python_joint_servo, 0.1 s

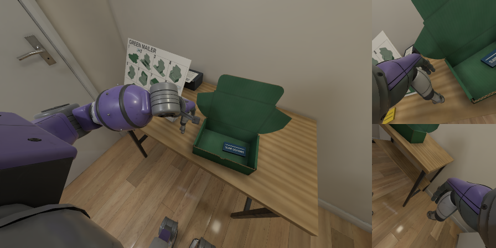R joints -35 9 69 125 88 -72 -55, 104 -448 851, 0 0 -100, 98 18 0, 31, tips 15 24 124, 20 70 126, 4 69 125, -12 70 122. L joints 63 51 -50 134 30 -91 64, 444 161 910, 0 0 -100, -100 -3 0, 74, tips 15 -2 125, 21 -91 126, 4 -91 125, -13 -92 121. Torso joints 430. Base. Head 25 52. Camera 155 32 1305, 56 26 -79, 42 -91 0
right.servo_j([-0.616, 0.165, 1.209, 2.181, 1.540, -1.252, -0.969])
right.gripper.move(0.031)
right.move_thumb(0.015, 0.024, 0.124)
right.move_index(0.020, 0.070, 0.126)
right.move_middle(0.004, 0.069, 0.125)
right.move_ring(-0.012, 0.070, 0.122)
left.servo_j([1.108, 0.895, -0.876, 2.338, 0.522, -1.592, 1.114])
left.gripper.move(0.074)
left.move_thumb(0.015, -0.002, 0.125)
left.move_index(0.021, -0.091, 0.126)
left.move_middle(0.004, -0.091, 0.125)
left.move_ring(-0.013, -0.092, 0.121)
torso.move(0.430)
base.move(0.000, 0.000, 0.000)
head.move(0.436, 0.908)

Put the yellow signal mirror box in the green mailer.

right.servo_j([-0.616, 0.166, 1.209, 2.182, 1.539, -1.252, -0.967])
left.servo_j([1.013, 1.092, -0.793, 2.318, 0.597, -1.390, 1.060])
left.move_thumb(0.015, -0.003, 0.125)
left.move_middle(0.004, -0.092, 0.125)
left.move_ring(-0.013, -0.091, 0.121)
